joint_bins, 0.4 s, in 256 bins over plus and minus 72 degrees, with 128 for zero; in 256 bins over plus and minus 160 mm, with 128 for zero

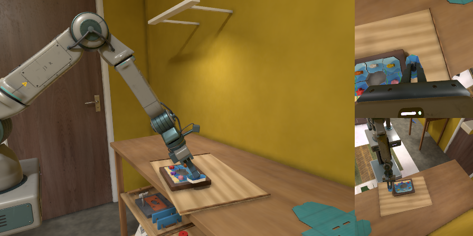R joints 7 43 0 106 -71 7 -98, 660 -98 77, 45 -16 -88, -34 -94 0, 13. Torso joints 555. Camera 212 -793 423, 48 86 -17, 87 -49 -4

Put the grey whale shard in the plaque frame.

115 130 126 122 143 149 149 0 128
